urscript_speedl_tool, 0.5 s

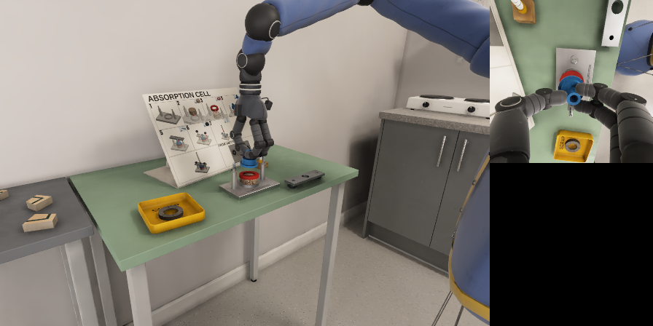R 15 257 811, 0 100 0, 63 0 -78, 10, tips 0 -17 157, 15 16 160, -15 15 159. Base. Camera 359, 0 33 94, 100 -1 0

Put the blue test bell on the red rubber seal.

speedl(in_tool([0.000, 0.002, 0.035, 0.00, 0.00, 0.00]), a=5)
rq_move(255)
set_thumb([0.000, 0.000, 0.000])
set_index([0.000, 0.000, 0.000])
set_middle([0.000, 0.000, 0.000])
set_base([0.000, 0.000, -0.002])
